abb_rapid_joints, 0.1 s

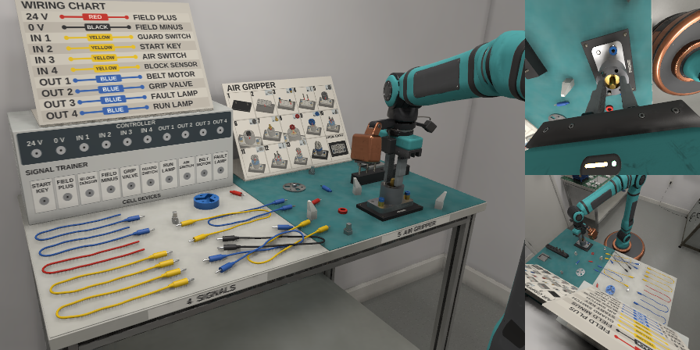R joints 2 -6 112 0 74 -113, 590 -22 83, 0 0 -100, -94 -34 0, 25. Base. Camera -397 497 485, 92 -17 -35, -17 -98 2
MoveAbsJ [2.4,-5.6,111.6,0.1,73.8,-112.6], vmax, fine, tool0;
g_MoveTo 24.7;
Set_base [0.0,0.0,0.0];

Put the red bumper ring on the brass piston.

g_MoveTo 19.7;
Set_base [0.0,-0.1,0.0];
